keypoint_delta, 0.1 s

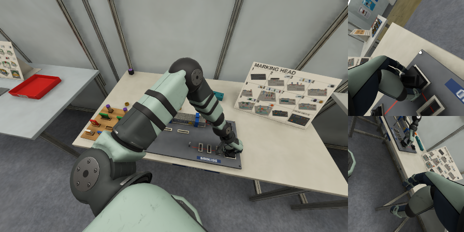R 541 472 -182, 0 100 0, -26 0 97, 51, tips 12 8 104, 20 71 105, 5 71 105, -8 34 56. L 287 618 255, 0 100 1, -98 -1 20, 29, tips 14 -10 104, 13 -65 105, 6 -38 53, -8 -36 47. Base. Head 40 52. Camera 654, 0 78 62, 100 0 0

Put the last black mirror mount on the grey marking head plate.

R500500500501499495498500504t500499500i500500500m500500500r500500500 L499493499516500497486499503t501484498i501515498m500500500r500500500 B500500500
